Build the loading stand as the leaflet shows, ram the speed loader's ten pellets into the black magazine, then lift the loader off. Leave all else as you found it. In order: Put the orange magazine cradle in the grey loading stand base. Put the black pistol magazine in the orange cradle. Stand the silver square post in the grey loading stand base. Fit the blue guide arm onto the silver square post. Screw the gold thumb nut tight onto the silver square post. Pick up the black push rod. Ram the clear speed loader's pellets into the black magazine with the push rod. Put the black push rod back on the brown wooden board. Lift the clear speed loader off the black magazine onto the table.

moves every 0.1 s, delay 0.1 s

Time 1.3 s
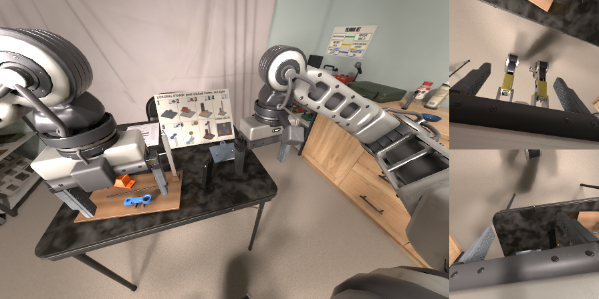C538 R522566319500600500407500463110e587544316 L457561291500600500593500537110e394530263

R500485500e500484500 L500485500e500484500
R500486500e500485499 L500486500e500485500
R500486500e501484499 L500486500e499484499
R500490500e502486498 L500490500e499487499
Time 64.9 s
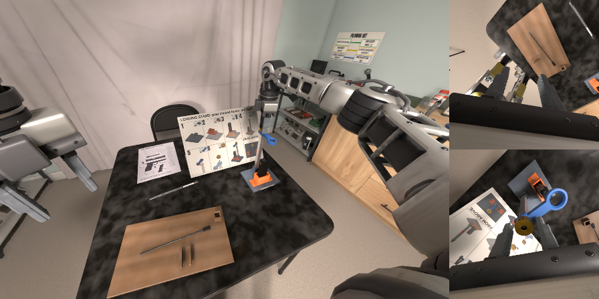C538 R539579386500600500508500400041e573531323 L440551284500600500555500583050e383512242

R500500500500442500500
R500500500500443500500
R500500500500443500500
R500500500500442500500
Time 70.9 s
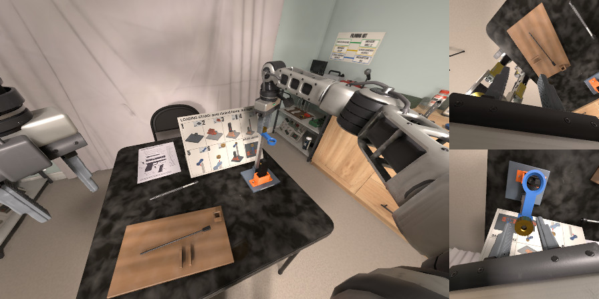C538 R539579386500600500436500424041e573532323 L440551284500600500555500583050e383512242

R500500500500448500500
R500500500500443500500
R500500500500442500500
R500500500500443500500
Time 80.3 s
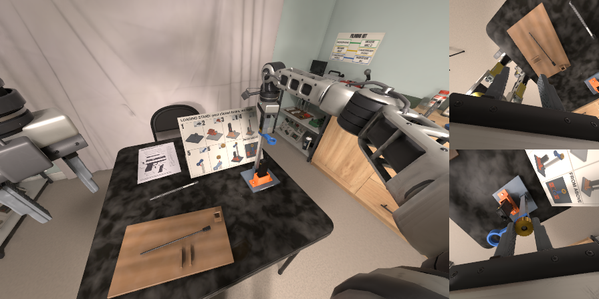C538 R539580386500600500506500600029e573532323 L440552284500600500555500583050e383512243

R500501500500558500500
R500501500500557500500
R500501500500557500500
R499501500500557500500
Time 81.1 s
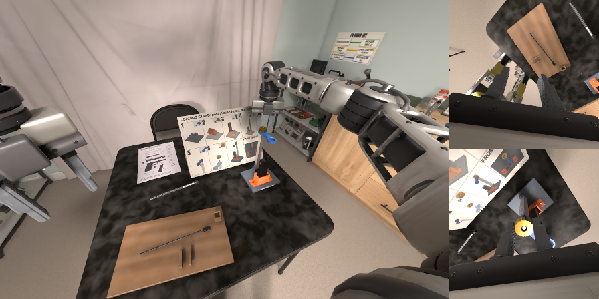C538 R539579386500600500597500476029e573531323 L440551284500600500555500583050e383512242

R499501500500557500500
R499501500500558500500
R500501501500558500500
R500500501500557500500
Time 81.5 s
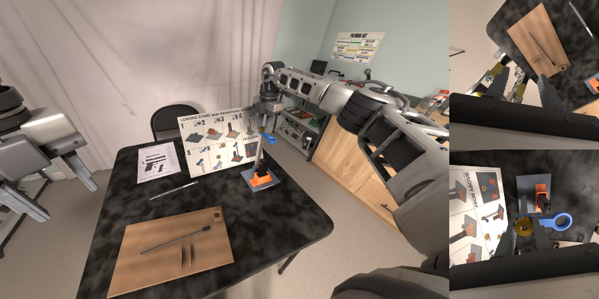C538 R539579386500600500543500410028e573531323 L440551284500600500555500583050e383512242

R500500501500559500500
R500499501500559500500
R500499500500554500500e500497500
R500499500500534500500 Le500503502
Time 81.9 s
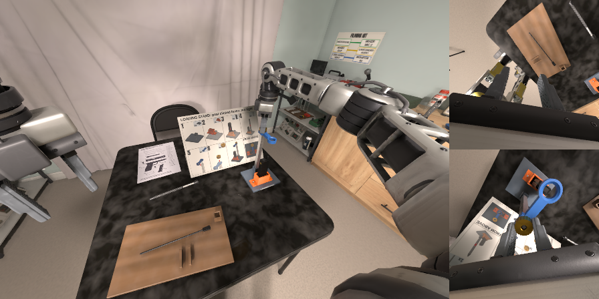C538 R539579386500600500459500409029e573532323 L440551284500600500555500583050e383512242

hold
R500499500500502500500
hold
R500499500500500500521
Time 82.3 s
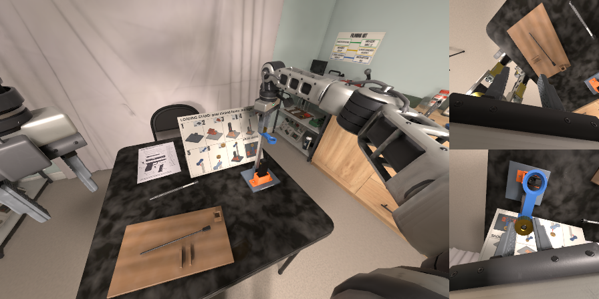C538 R539579386500600500434500425029e573531323 L440551284500600500555500583050e383513243

hold
hold
hold
R500498500
R500488500
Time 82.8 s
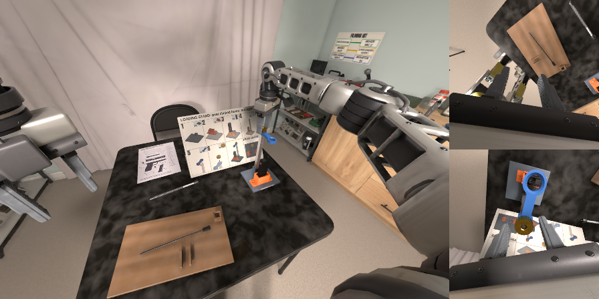C538 R539579386500600500434500425050e573531323 L440551284500600500555500583050e383513243

R499478500
R494480501500499500500
R485489503500498501476
R470498505501496501500
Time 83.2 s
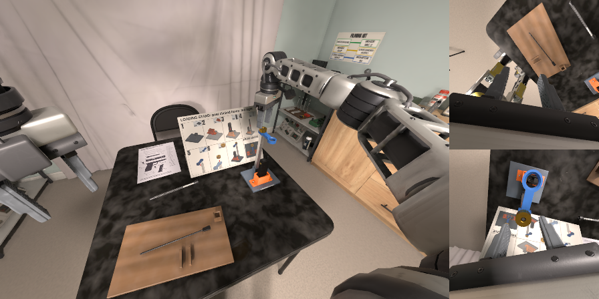C538 R538572387500600500434500424050e571528324 L440551284500600500555500583050e383513243

R456504506501493501500
R447510504501490501500
R444515502502488502500
R446519498502487503500
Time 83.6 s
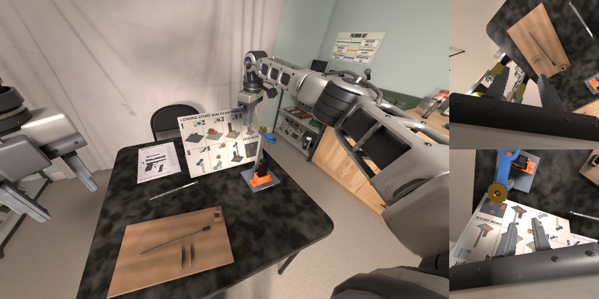C538 R520573389498600501443500418026e557528326 L440551284500600500555500583050e383513243

R450520494502487503500
R455521490502488503500
R458521487502488503500
R463522483501487503500
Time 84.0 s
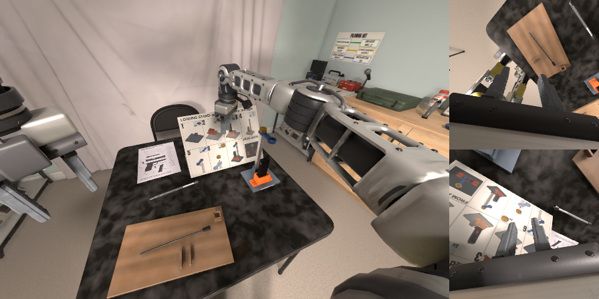C538 R498582386494600503460500408026e544532326 L440551284500600500555500583050e383513243

R468523480501487503500
R472524476501488503500
R476524474501488503500
R481524470500487503500
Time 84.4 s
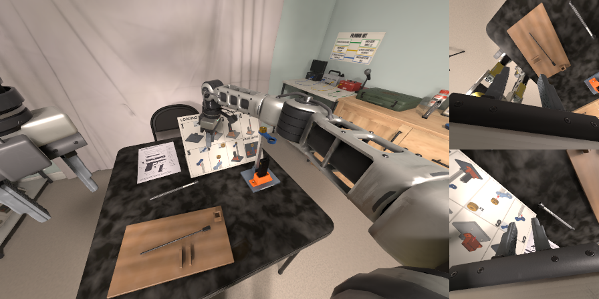C538 R483592377489599503478500402026e541538326 L440551284500600500555500583050e383513243

R485525466500487503500
R490526463500487503500
R494526460499487503500
R499526456499486504500
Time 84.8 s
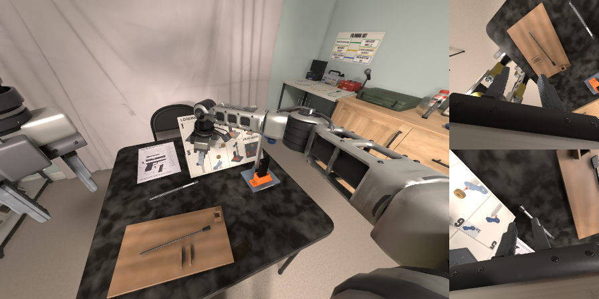C538 R476604362484599501498501400026e547545325 L440551284500600500555500583050e383513243

R503527452500486504500
R508528449499486503500e526513495
R512527446499486503500
R517527446499487503500
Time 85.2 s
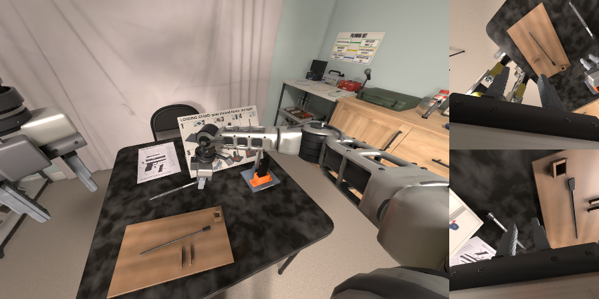C538 R477616341479598496520500402026e557552324 L440551284500600500555500583050e383513243

R519526448498489503500
R517522459498492502500
R513517471499494501500
R506509485
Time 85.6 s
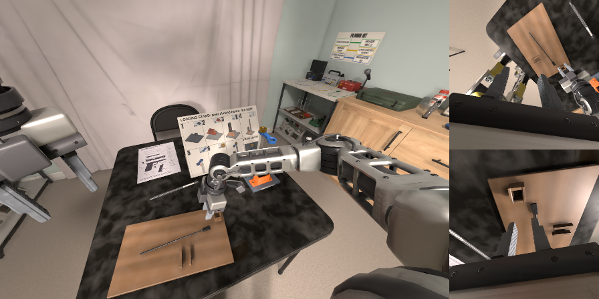C538 R485627319476597491536500407026e568558320 L440551284500600500555500583050e383513243

R502503495
hold
hold
R496512500
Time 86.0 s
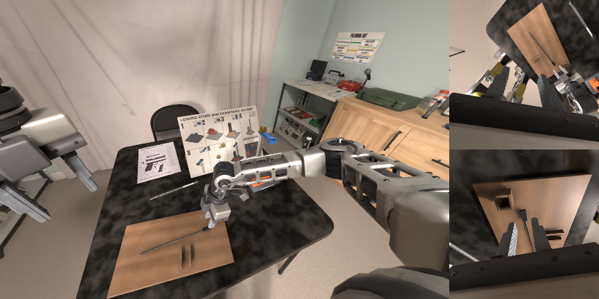C538 R487629315476597490538500407026e570559319 L440551284500600500555500583050e383513243

R492523498500501500500
R492525497e488510499
R494520498
R497511499
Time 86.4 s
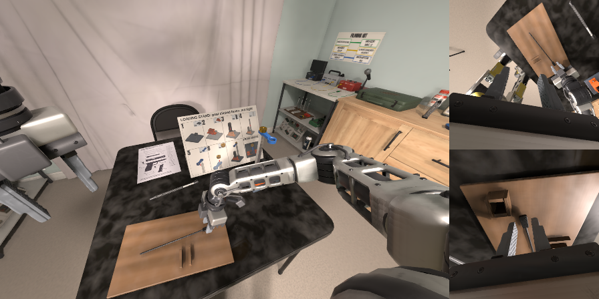C538 R484638315476597490537500407026e566563318 L440551284500600500555500583050e383513243

R499504500
hold
hold
R500500499500500500474
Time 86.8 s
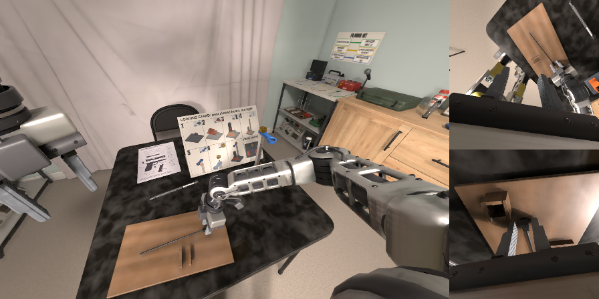C538 R483640314476597490537500407026e565564318 L440551284500600500555500583050e383513243

hold
hold
hold
R500499501
R500493501
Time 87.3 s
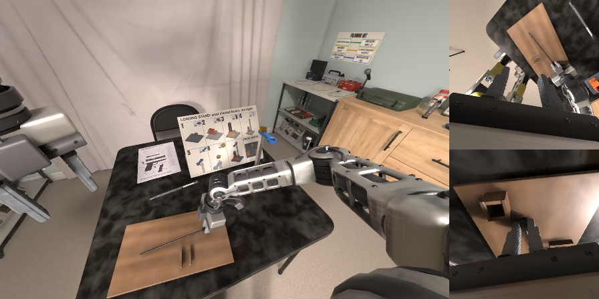C538 R483640314476597490537500407013e565564318 L440551284500600500555500583050e383513243

R500486500
R500483500
R500484500
R500490500
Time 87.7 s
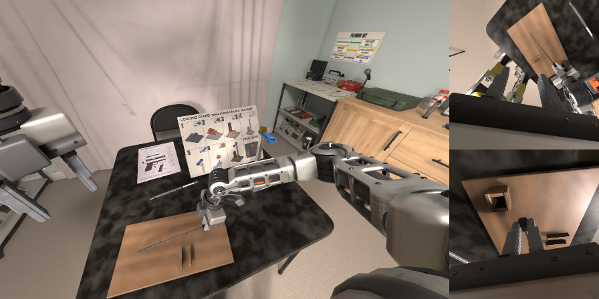C538 R483634314476597491537500407013e566562319 L440551284500600500555500583050e383513243

hold
hold
hold
R499486500500494500500 L497497498500496500500
R499470500500486500500 L494495496500491500482
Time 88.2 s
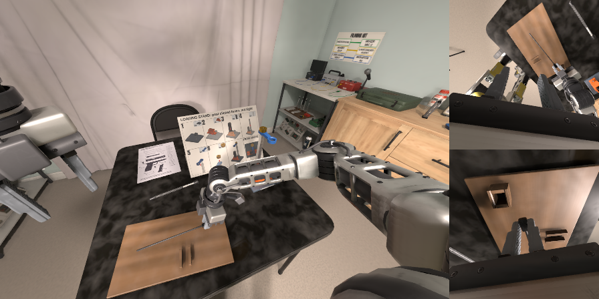C538 R483632314476597490537500407013e566561319 L440551284500600500555500583050e383513243

R498457500500476500500 L489501493500485500500
R496450500500468500500 L485510491500479500500
R496452500500469499500 L483517490500471500500
R496460500499476499500 L483520490500466500500
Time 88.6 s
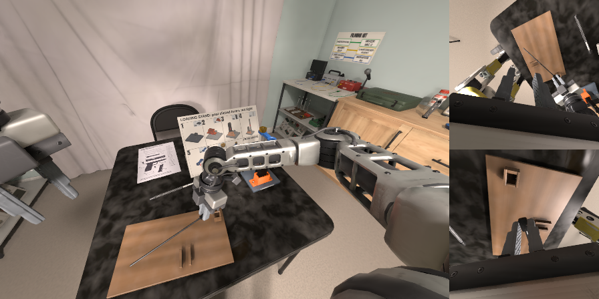C538 R482615314480597483566501425013e565553322 L436552281500600500536500593032e381514237

R497475500499485500500 L484521491500464500500e492507479
R498488500500492500500 L485522491500464500500e494506480
L486523491500464500500
L487525492500466500500
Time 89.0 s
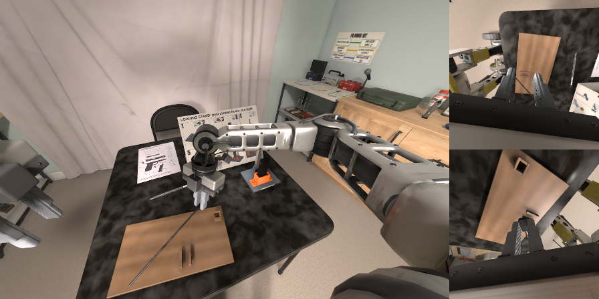C538 R481603314486597479583500445013e561547324 L429561277500600500482500598032e377517228

L489524493500473500500
L492520495500480500500
L496512497500489500500
hold
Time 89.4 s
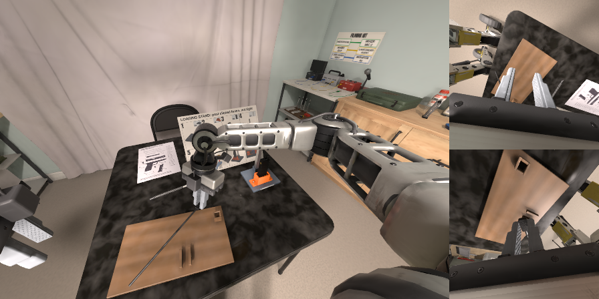C538 R481602314486597479584500445013e561547325 L424572274500600500443500582032e375522221

hold
hold
B499500496
B496500485
B493500469
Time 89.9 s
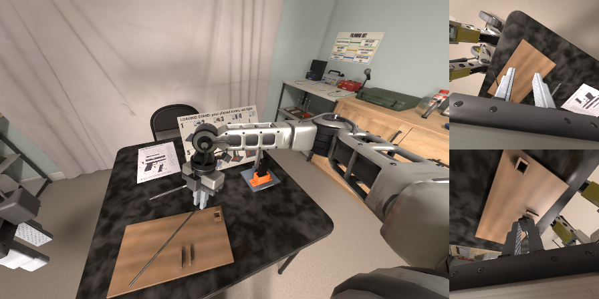C538 R481603314486597479583500445013e561547324 L424573274500600500441500580032e375523221

B490500454
L501500501 B488501443
B486501436
R501500500 B486501432
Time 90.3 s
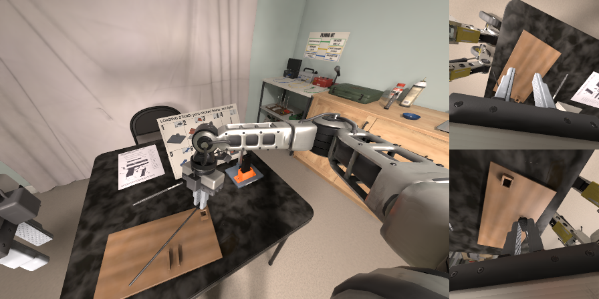C538 R481603314486597479583500445013e561547324 L424573274500600500441500581032e375523221

B486501433
B487501439
R499500500 B489500448
B492500460
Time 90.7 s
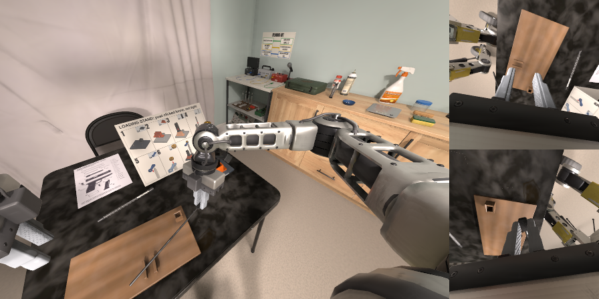C538 R481603314486597479583500445013e561547324 L424573274500600500441500581032e374523221

B495500475
R499500500 L499500500
L499500499
R499500500
